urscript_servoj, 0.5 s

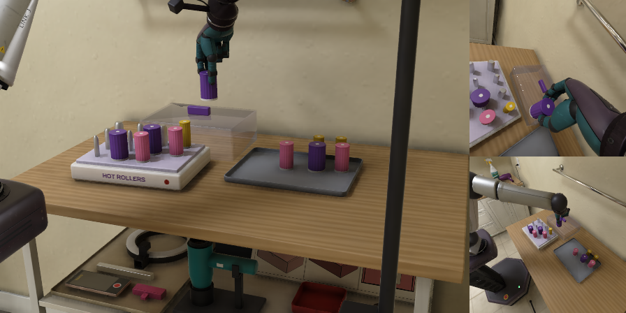R joints 26 36 -16 68 48 71 -87, 587 -239 207, 0 0 -100, 82 57 0, 31, tips 15 23 124, 23 69 126, 6 69 125, -10 43 56, -22 42 51. Torso joints 595. Base. Camera -653 -699 488, 90 29 -34, 30 -95 -2
servoj([0.4590, 0.6269, -0.2747, 1.1923, 0.8316, 1.2440, -1.5227])
rq_move(173)
set_thumb([0.015, 0.023, 0.124])
set_index([0.023, 0.069, 0.126])
set_middle([0.006, 0.069, 0.125])
set_ring([-0.010, 0.043, 0.056])
set_little([-0.022, 0.042, 0.051])
set_torso([0.595])
set_base([0.000, 0.000, 0.0000])

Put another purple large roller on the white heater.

servoj([0.3503, 0.4718, -0.2225, 1.5180, 0.8182, 1.1301, -1.6755])
rq_move(212)
set_thumb([0.017, 0.040, 0.120])
set_index([0.022, 0.059, 0.123])
set_middle([0.005, 0.062, 0.123])
set_ring([-0.011, 0.042, 0.056])
set_little([-0.021, 0.042, 0.051])
